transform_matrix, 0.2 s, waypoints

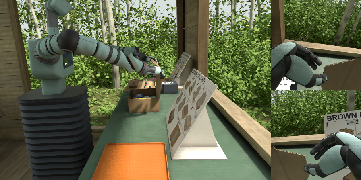R 614 -221 228, 24 79 -57, 96 -28 1, 22, tips 13 22 105, 18 57 105, 3 57 106. L 627 208 229, 19 -80 -57, -97 -23 0, 21, tips 13 -23 104, 17 -56 105, 4 -57 105. Base. Camera 505 -1352 434, -1 97 -24, 100 0 -6
right matrix: 0.159 0.959 0.236 0.614 0.550 -0.284 0.785 -0.221 0.820 0.005 -0.572 0.228; gripper: 0.022; thumb: 0.013 0.022 0.105; index: 0.018 0.057 0.105; middle: 0.003 0.057 0.106
left matrix: 0.136 -0.973 0.189 0.627 -0.558 -0.233 -0.796 0.208 0.819 0.002 -0.574 0.229; gripper: 0.021; thumb: 0.013 -0.023 0.104; index: 0.017 -0.056 0.105; middle: 0.004 -0.057 0.105
base: 0.000 0.000 0.000

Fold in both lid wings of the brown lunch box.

right matrix: 0.159 0.959 0.236 0.634 0.550 -0.284 0.785 -0.201 0.820 0.005 -0.573 0.218; middle: 0.004 0.058 0.106
left matrix: 0.136 -0.973 0.189 0.647 -0.558 -0.233 -0.796 0.188 0.819 0.002 -0.574 0.219; thumb: 0.013 -0.022 0.105
base: 0.000 0.001 0.000
